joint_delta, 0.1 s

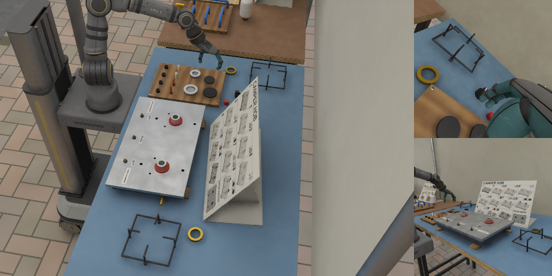R joints 77 -19 95 109 -1 40 35, 467 157 97, -4 0 -100, 98 -20 -4, 65, tips 13 1 105, 20 79 106, 5 79 105. Torso joints 460. Base. Camera 657 -1205 1229, -9 65 -76, 99 17 3

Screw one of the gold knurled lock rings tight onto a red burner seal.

R650407646408569506513499t500501499i500499500m500499500
